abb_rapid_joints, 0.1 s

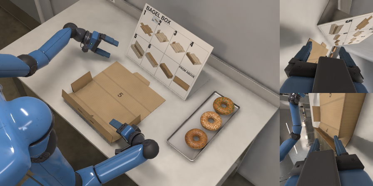R joints 23 -1 102 68 -110 -9, 425 -154 97, 10 91 -41, 19 -43 -89, 50. L joints 14 36 50 61 -70 7, 734 185 91, 50 -73 -47, 27 -39 88, 94. Torso joints 681. Base. Camera -57 -720 1356, 44 39 -81, 67 -74 0
T_ROB_R: MoveAbsJ [23.4,-0.5,102.1,68.0,-110.3,-9.5], vmax, fine, tool0;
T_ROB_R: g_MoveTo 50.2;
T_ROB_L: MoveAbsJ [13.6,36.1,50.2,61.4,-69.7,6.7], vmax, fine, tool0;
T_ROB_L: g_MoveTo 93.6;
Set_torso [681.1];
Set_base [0.0,0.0,0.0];

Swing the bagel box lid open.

T_ROB_R: MoveAbsJ [23.8,0.0,100.2,69.3,-110.4,-10.3], vmax, fine, tool0;
T_ROB_L: MoveAbsJ [13.6,36.1,50.3,61.4,-69.8,6.7], vmax, fine, tool0;
